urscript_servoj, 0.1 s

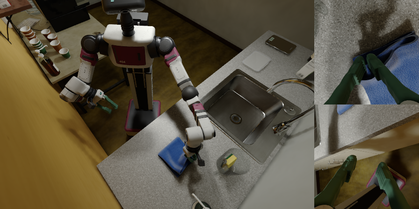R joints 37 21 114 -111 111 41, 401 -68 1076, 14 65 -75, 22 -76 -61, 38. L joints 55 38 47 -158 92 24, 610 376 980, 24 16 -96, 57 -82 0, 3. Torso joints 793. Camera 786 197 1791, -51 -3 -86, -7 100 1
servoj([0.6399, 0.3711, 1.9825, -1.9319, 1.9387, 0.7141]) # right
rq_move(158) # right
servoj([0.9558, 0.6578, 0.8263, -2.7507, 1.5978, 0.4266]) # left
rq_move(246) # left
set_torso([0.793])

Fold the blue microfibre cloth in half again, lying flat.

servoj([0.9235, 0.6648, 0.9326, -2.7360, 1.6685, 0.4602]) # left
rq_move(241) # left
